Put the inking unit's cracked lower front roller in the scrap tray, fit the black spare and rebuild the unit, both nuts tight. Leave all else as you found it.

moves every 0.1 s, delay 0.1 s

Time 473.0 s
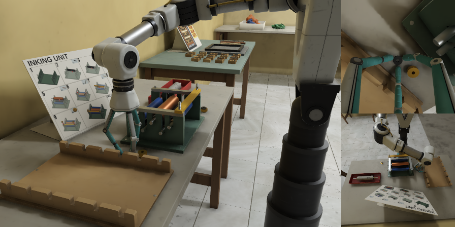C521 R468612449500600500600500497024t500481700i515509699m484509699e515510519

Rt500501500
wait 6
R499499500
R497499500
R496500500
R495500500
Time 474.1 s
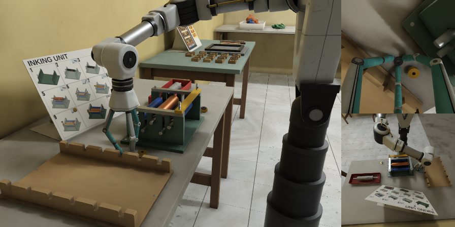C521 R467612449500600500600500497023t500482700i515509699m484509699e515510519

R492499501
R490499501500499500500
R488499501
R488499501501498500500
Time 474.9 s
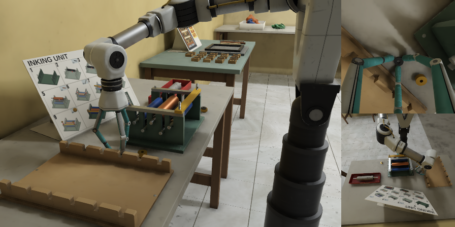C521 R459612452500600501600499504023t500482700i515509699m484509699e514512516

R487498504500494501500
R487498506500494500500
R488499507500495500500
R488499508500496500500
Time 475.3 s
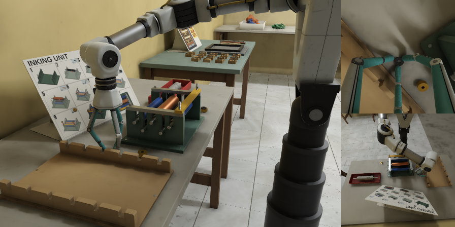C521 R454612454501600500599499511023t500482700i515509699m484509699e514512514

R489499508500496500500
R490499508500496501500
R491499507500496501500
R492500507501497500500
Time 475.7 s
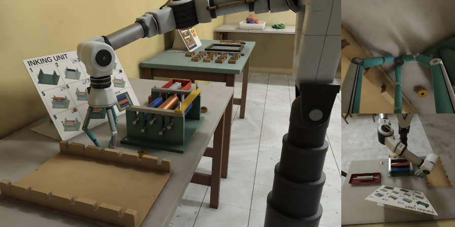C521 R450612457500600500599500516023t500482700i515509699m484509699e514513514

R492500505501497500500
R493500504
R495500502500498500500
R497500501m501500500
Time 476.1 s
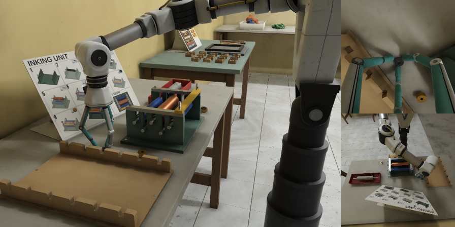C521 R447612459501600501598499519023t500482700i515509699m484509699e514513512

R498500500
Ri500499500m501499501
Ri501499500m502499501
R501499499
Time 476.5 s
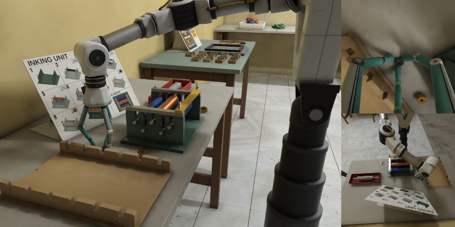C521 R447612459501600501598499519023t500482700i515509699m485509700e514513512

Rm501499500
hold
Ri499500500
hold
R500497499
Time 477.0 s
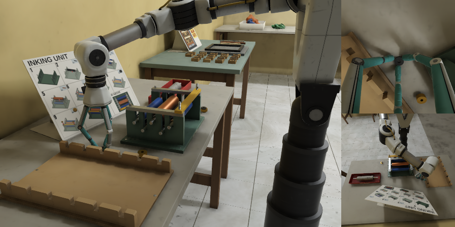C521 R447612459501600501598499519022t500482700i516508699m485508700e514513512

R500494499
R501491499i499501500
R501490499
R501492499
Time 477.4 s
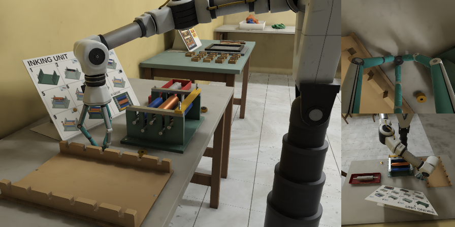C521 R447610459501600501598499519022t500482700i515509699m486508700e514512513

hold
hold
hold
Rt500483496i517509495m483510495
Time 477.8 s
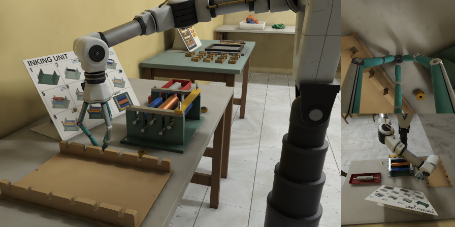C521 R447609459501600501598499519022t500482700i515509699m486508700e514512513

Rt500484477i515508477m485509477
Rt500491469i509504469m491505469
Rt500502475i499499476m500500475
Rt500504494i500500497m500500496
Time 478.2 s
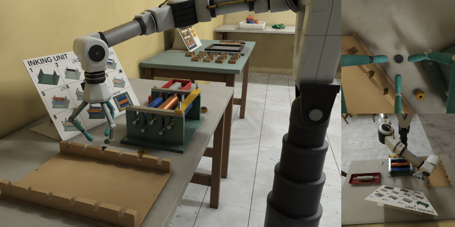C521 R447609459501600501598499519046t500470670i525514670m475514670e514512513

Rt500502499i498499499m502499499
Rt500500499i500500498m500500498
Rt500501497i498499495m502499495
Rt500502499i499500498
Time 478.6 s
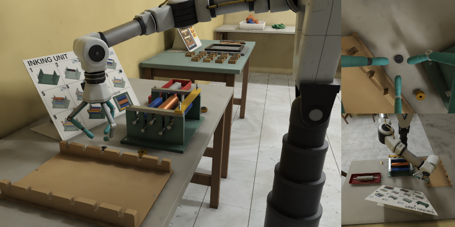C521 R447609459501600501598499519042t500473668i524514668m476514667e514512513

Rt500502499i498499499m502499499
R501502499t500504498i495497498m505497498
R502507500t500501500i499500500m501500500
R502512500t500503499i497498499m502499499
R502516500t500500501i501500501m499500501
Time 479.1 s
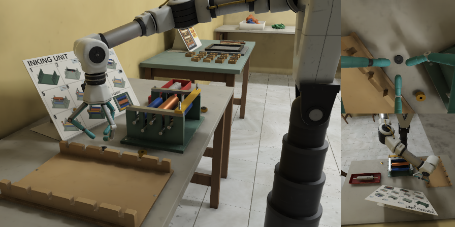C521 R447611459501600501598499519036t500476667i521512667m479512666e514513513

R502518499m500500501
R502518499
R502515499
R502513500
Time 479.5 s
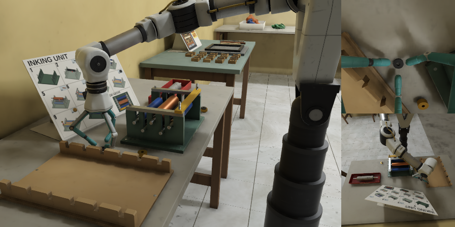C521 R447619459501600501598499519036t500476667i521512667m479512667e514517511

R502509500
R501506499
hold
hold
